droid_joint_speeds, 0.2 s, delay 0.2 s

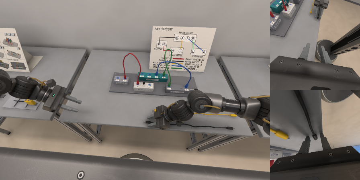R joints 56 37 -92 117 -42 -20 59, 366 -57 18, 0 61 -79, -100 -1 0, 35. L joints 90 80 -115 121 -35 27 -137, 364 306 154, 0 -77 -64, -100 -1 0, 34. Torso joints 791. Base. Head 5 54. Camera 123 6 657, 58 5 -81, 8 -100 0

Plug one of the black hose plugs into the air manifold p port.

[0.00, 0.00, 0.00, 0.00, 0.00, 0.00, 0.00, 1.00, 0.00, 0.00, 0.00, 0.00, 0.00, 0.00, 0.00, 0.69, 0.000, 0.000, 0.000, 0.00, 0.00, 0.00]
